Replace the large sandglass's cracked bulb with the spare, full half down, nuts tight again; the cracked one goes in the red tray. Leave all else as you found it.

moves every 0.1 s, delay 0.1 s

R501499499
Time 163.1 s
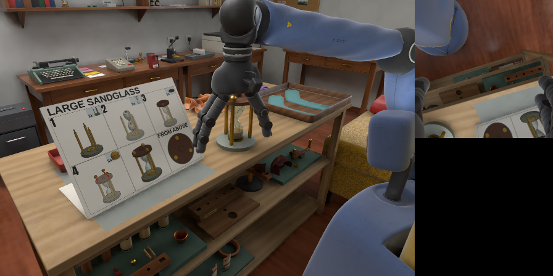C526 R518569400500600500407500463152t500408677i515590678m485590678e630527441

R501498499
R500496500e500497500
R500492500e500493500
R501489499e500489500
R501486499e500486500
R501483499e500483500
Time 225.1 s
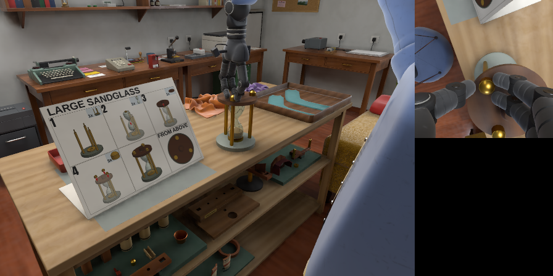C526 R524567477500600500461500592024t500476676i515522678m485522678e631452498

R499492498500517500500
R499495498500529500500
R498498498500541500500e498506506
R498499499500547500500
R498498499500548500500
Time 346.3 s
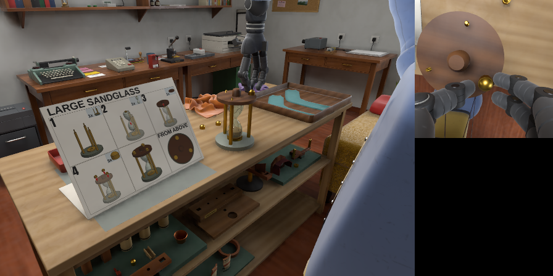C526 R541564495500600499572500569025t500476676i515523678m485523678e650460505

R499499500500550500500
R500499500500550500500e500507506
R500499500500549500500
R500499499500549500500
R500499500500550499500e499507506
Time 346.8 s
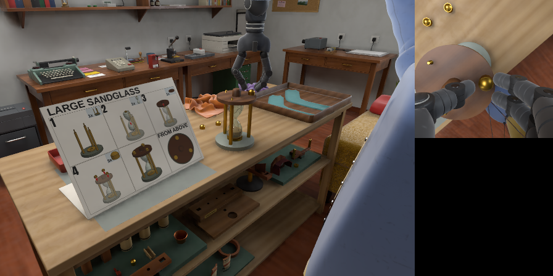C526 R541564495499600499599501484025t500476676i515523678m485523678e650463508

R500499500500550499500
R500499500501550500500e500506505
R501499500501549500500
R502498500500549500500e502507506
R502499499500549500500
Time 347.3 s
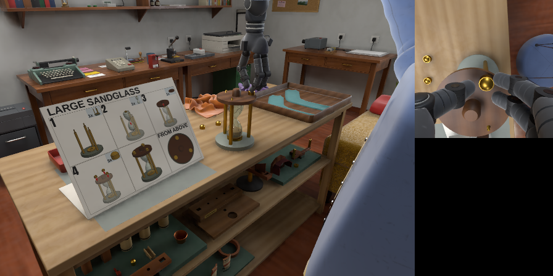C526 R542564496500600500546500411025t500476676i515523678m485523678e650466511

R501499498500549500500e501506505
R501499498500548500500
R501498498500547500500e503495495
R502499498500546500500e504491492
R502498498500545500500
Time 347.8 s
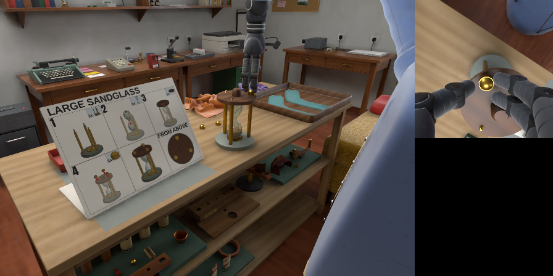C526 R542564496500600500460500409025t500476676i515523678m485523678e650467512

R501499498500546500500e502506505
R501499499500547500500
R500498497500547500500e501506504
R500498497500547500500
R500498496500546500500e501499499
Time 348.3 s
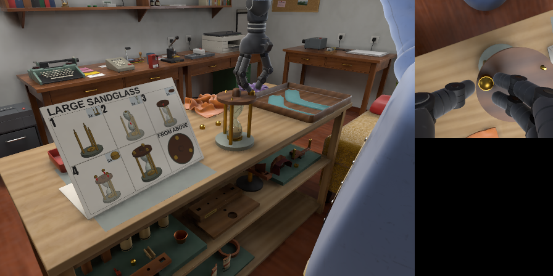C526 R543564495500600500404500471025t500476676i515523678m485523678e651468512

R500499497500546500500e503491493
R500499497500546500500e502494496
R499499497500547500500
R499499498500543500500e501501500
R499500499500534500500e503491492
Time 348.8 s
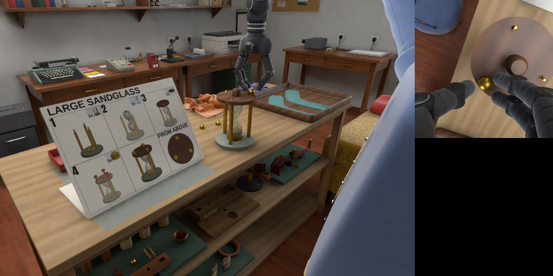C526 R542564495501600500416501554025t500476676i515523678m485523678e650466511

R499499498500522500500
R500501497500510501500
R500505499
R501506500e501503502
R501505499
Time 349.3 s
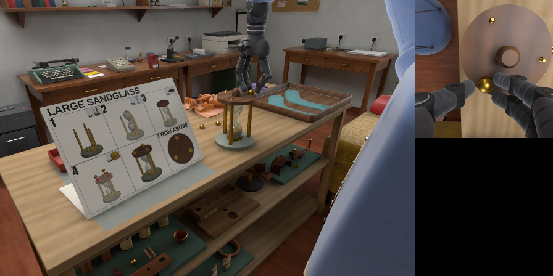C526 R542566495500600500434500575025t500476676i515523678m485523678e651465509

R500502497
R500501498
hold
hold
hold
Rt500504501i500494500m500495500
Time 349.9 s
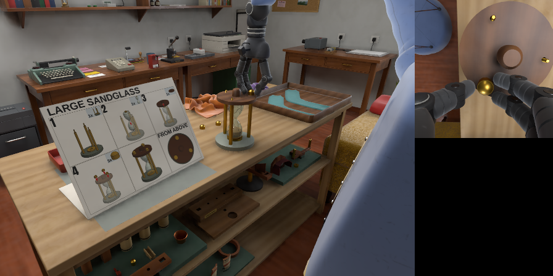C526 R542568495500600500434500575025t500476676i515523678m485523678e651465509

hold
Rt500504501i500494500m500494500
Rt500506500i500494500m500494500
Rt500501500i500499500m500494500
Rt500504498i500497498m500497498
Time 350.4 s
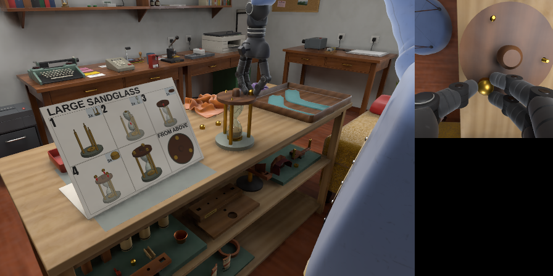C526 R542568495500600500434500575015t500480678i515517679m485517679e651465509

Rt500509496i500493497m500494497
Rt500512495i500490496m500492496
Ri500491497
hold
hold
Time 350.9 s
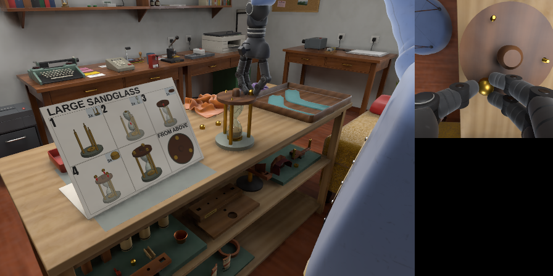C526 R542568495500600500434500575013t500481676i515516678m485516678e651465509

R500498498500492500500
R500498498500483500500
R500498499501474500500m500492497e500498498
R500498499501467500500
R500497499500464500500e501497496
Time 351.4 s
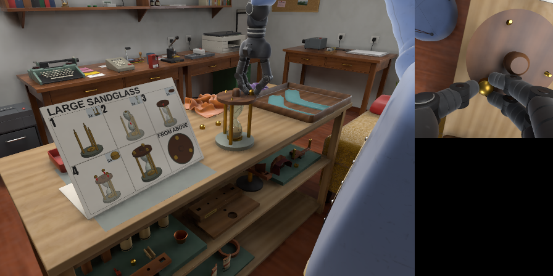C526 R542568495500600500415500552012t500482676i515516678m485516678e651464509

R500498499500463500500t500512496i500491497m500491497
R500498498500463500500t500513494i500491496m500490496
R500498499500463499500t500512496i500492497m500491497e499495496
R499498498501463499500t500513495i500490496m500490496
R499498498501462500500m500489496
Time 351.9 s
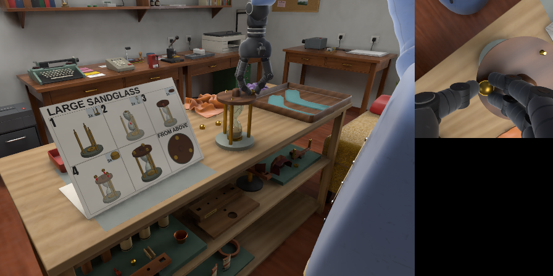C526 R543568495500600500401500486011t500482676i515515678m485516678e651462507

R500498498500462500500t500514494e502497498
R500498499500463500500
R499498498500463500500e501496496
R499498498500463500500
R499498498500463500500
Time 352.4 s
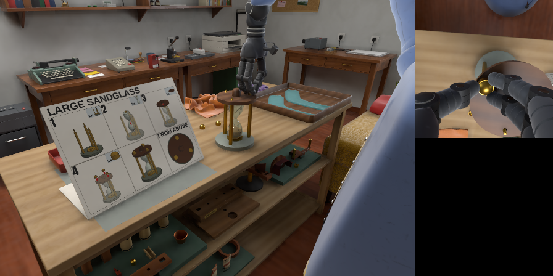C526 R542568495500600500433500426011t500482676i515515678m485515678e651459504

R499498498500463500500e501509509
R499498497500463500500
R500499498500463500500
R500498497500463500500
R499498497500462500500e501498498
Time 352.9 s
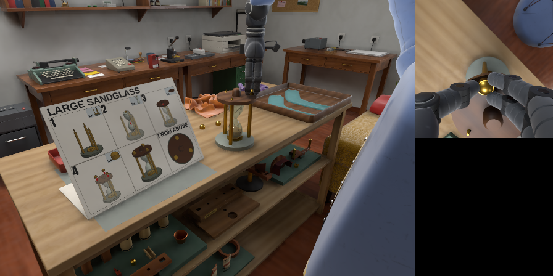C526 R542568495500600500496500400010t500482676i515515678m485515678e650460505

R500498498500463500500
R500498498500463500500e502497497
R500498497500463500500e501505505
R500498497500463500500e501511511
R500499498500463500500
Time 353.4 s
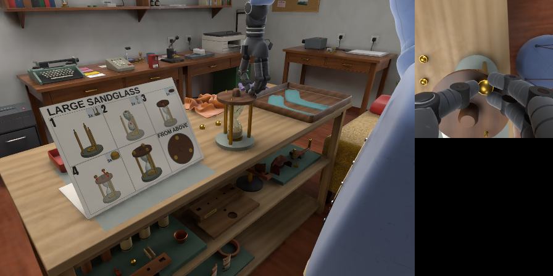C526 R542567495500600500561500421010t500482676i515515678m485515678e650459504

R500499498500463500500
R500498497500463500500e501498498
R500499498500463500500
R501499498500463500500e501497496
R501498498500463500500
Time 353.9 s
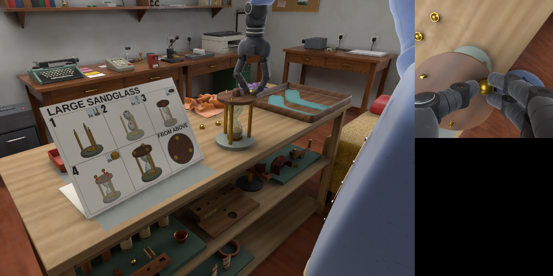C526 R542567495500600500597500478010t500482676i515515678m485515678e650460505

R501498498500463500500e501505505
R501499498500463500500e500511511
R501499498500463500500
R500499498500463500500
R501498498500462500500e500497497
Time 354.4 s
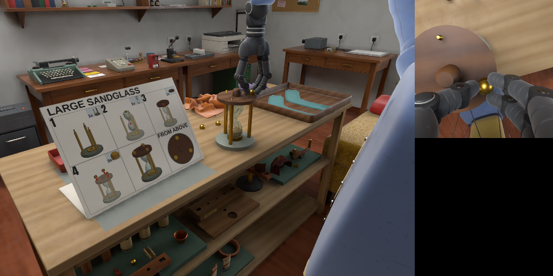C526 R542567495500600500589501545010t500482676i515515677m485515678e650461506

R501498499500463500500
R501499499500463500500
R501499499500463500500e501497496
R501499499501463500500e500503502
R501499499501463500500e500511510
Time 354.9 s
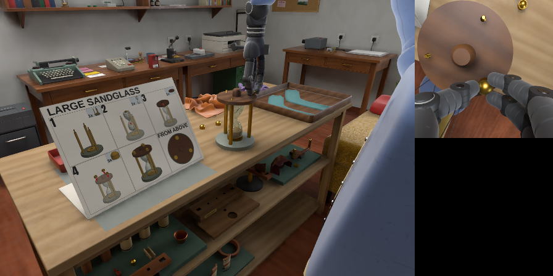C526 R542567494500600499540501592010t500482676i515515677m485515678e651458504

R501499499500463500500
R501499499500464500500
R501499499500470500500
R500499499500479500500
R500499499500489500500
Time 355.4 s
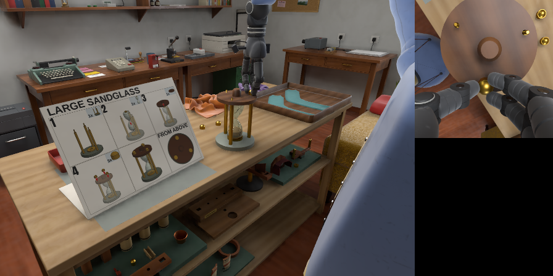C526 R542567494500600499479501598010t500482676i515515677m485515677e651461506

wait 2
Rt500510496i500494498m500493497
Rt500504499i500498499m500498499
Rt500499500i500501500m500501500
Rt500498500i500502500m500502500
R500499499t500497500i500503500m500503500
Rt500496500i500504500m500504500e500498498
Rt500495500i500507500m500506500
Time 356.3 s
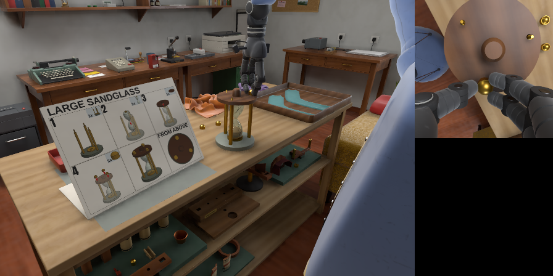C526 R542567494500600499473501596015t500479677i515517678m485517678e651460506

Ri500505500
Rt500499500
hold
hold
R500498499
R500497499
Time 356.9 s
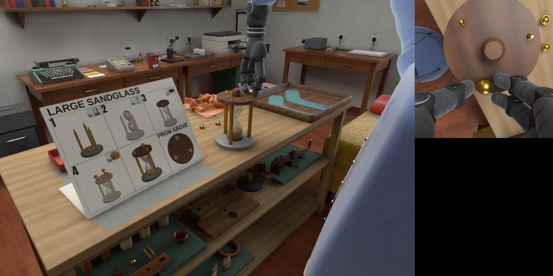C526 R542567494500600499473501596025t500476677i515523678m485523678e651459505

R500494499
R500492498501501500500
R500491498501510500500
R499492498500522500500
R498496499500534500500
